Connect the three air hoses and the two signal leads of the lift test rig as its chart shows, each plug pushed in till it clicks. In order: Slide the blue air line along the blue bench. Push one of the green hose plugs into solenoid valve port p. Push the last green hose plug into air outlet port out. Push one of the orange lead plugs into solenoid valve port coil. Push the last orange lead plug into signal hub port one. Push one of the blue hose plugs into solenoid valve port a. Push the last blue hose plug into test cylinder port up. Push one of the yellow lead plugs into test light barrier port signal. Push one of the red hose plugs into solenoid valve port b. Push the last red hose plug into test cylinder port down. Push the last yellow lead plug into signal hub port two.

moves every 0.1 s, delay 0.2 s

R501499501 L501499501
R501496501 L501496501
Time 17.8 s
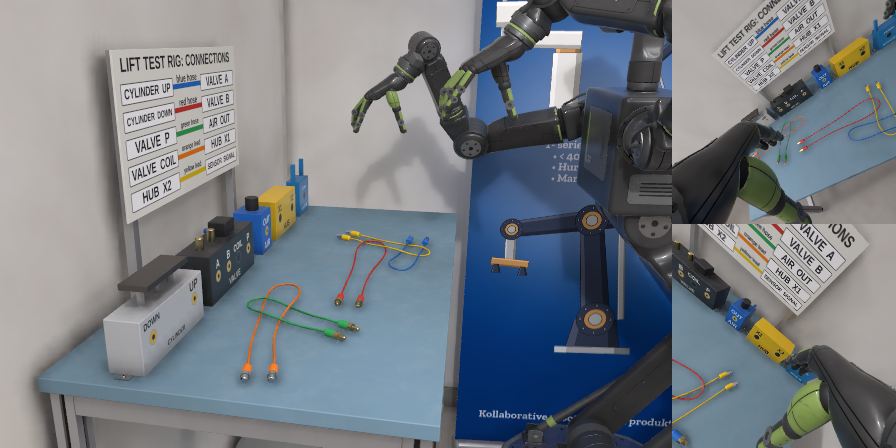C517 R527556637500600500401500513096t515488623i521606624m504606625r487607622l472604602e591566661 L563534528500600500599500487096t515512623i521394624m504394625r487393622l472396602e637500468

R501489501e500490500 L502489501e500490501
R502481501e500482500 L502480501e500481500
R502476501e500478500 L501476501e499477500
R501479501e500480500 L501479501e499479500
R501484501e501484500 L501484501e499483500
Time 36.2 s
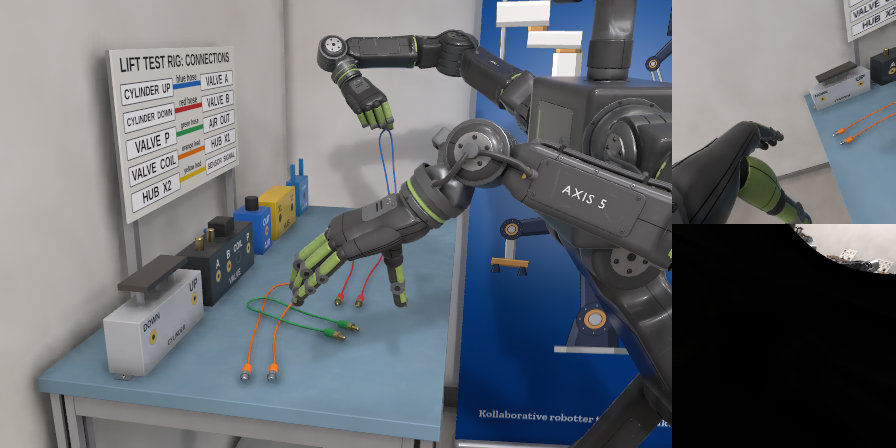C517 R529553600540591513532500405000t518539607i519552609m507545563r490543556l478542551e571510624 L503573417487597521599514499096t515512623i521394624m504394625r487393622l472396602e597550369

L501500501e495517504
R501498500 L501501509502502499500e493511503
L502504520503504497500e490501501
L502506532505505495500e482499502
L502507541507506494500e474512507
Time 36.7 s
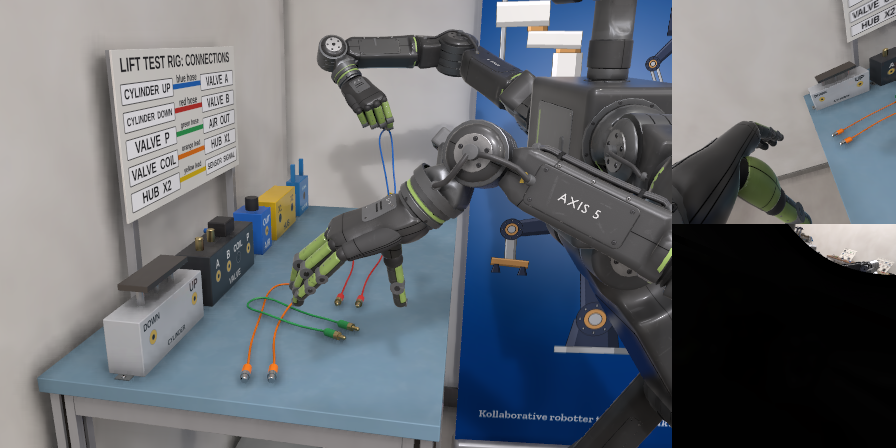C517 R529552600540591513532500405000t518539607i519552609m507545563r490543556l478542551e571511624 L503574419488597523599512497096t515512623i521394624m504394625r487393622l472396602e594556370

L502508547508507493500
L502509551508508492500
L502510551508507492500
L502510550507507492500
L502509550507507492500
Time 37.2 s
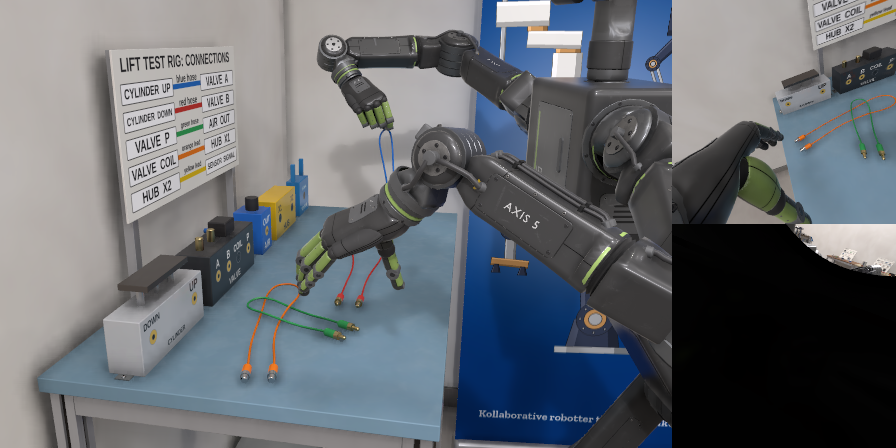C517 R529552600540591513532500405000t518539607i519552609m507545563r490543556l478542551e571511624 L504578441503594534599502487096t515512623i521394624m504394625r487393622l472396602e580564376

L502509551507507492500
L503510550507506491500
L504510551507506491500
L503510550507506491500
L502509550506505491500
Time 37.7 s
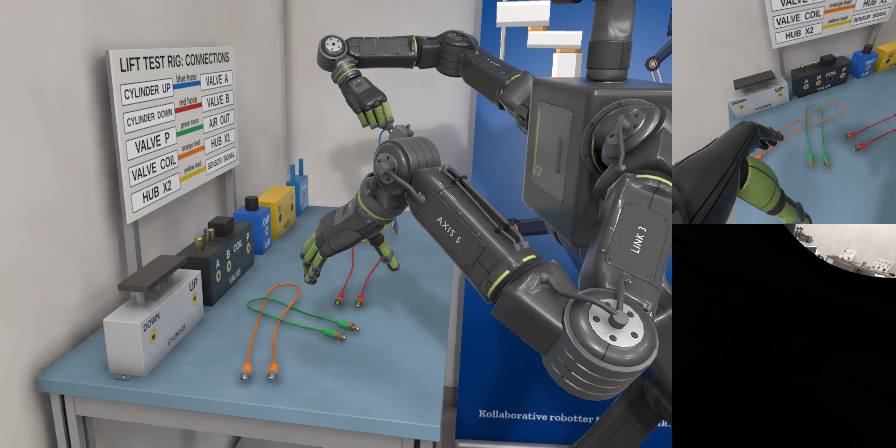C517 R529552600540591513532500405000t518539607i519552609m507545563r490543556l478542551e571511624 L505583468522587544596488474096t515512623i521394624m504394625r487393622l472396602e562576390

L502509550505505491500
L503509551505505491500
L503509549505505490500
L503509549505504490500
L503510550505504490500
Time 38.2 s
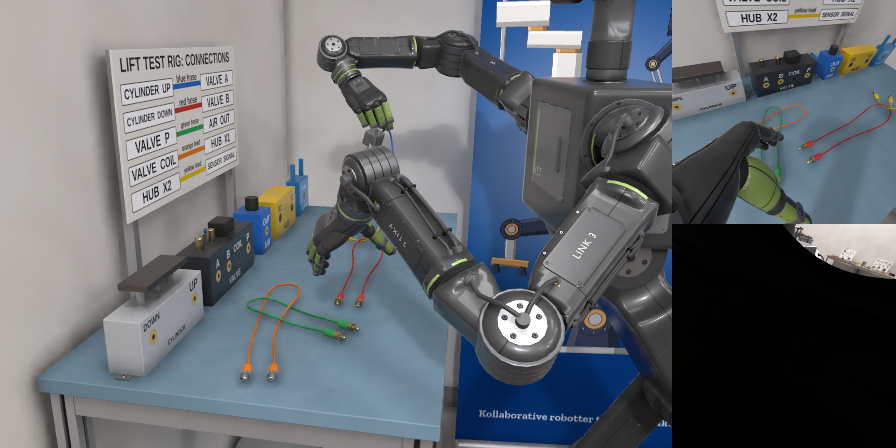C517 R529553601540591513532500405000t518539607i519552609m507545563r490543556l478542551e571511624 L508589499544575549588473462096t515512623i521394624m504394625r487393622l472396602e547585414

L503510550505504491500
L503510549504504490500
L503509548503503490500e489498539
L503509547503503491500e490495539
L502508545503503492500
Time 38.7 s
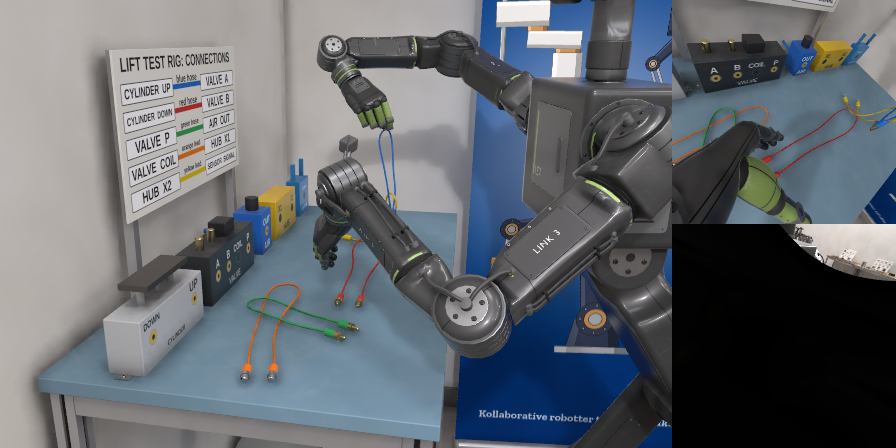C517 R529553601540591513532500405000t518539607i519552609m507545563r490543556l478542551e571511624 L509594526562561550578460452096t515512623i521394624m504394625r487393622l472396602e541587436

L503507536502502493500
L502504524501501495500
L501501511
L501500503
hold
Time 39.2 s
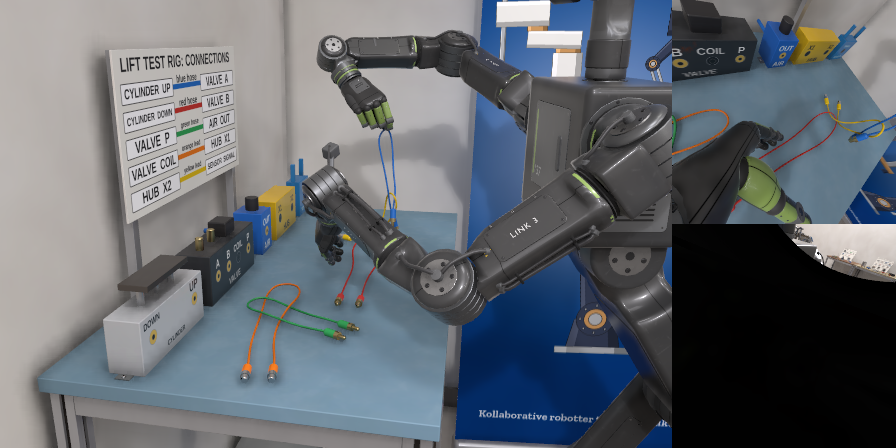C517 R529553601540591513532500405000t518539607i519552609m507545563r490543556l478542551e571510624 L511598545571551548570452447096t515512623i521394624m504394625r487393622l472396602e539585450

hold
hold
hold
L501498498
hold
L501499498
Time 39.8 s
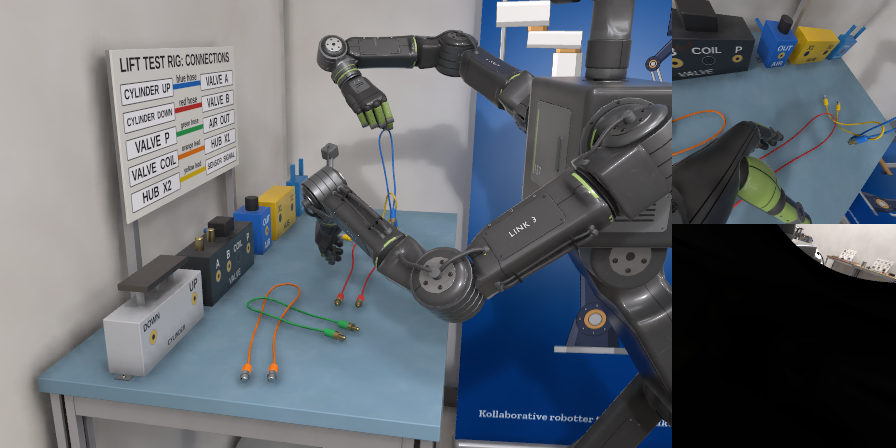C517 R529553601540591513532500405000t518539607i519552609m507545563r490543556l478542551e571510624 L511598546571551549570452447096t515512623i521394624m504394625r487393622l472396602e539585451

hold
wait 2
R500497501498501502500
R498496504497503505500
R497495506496504507500e506512507
R497494507495504507500e505514507
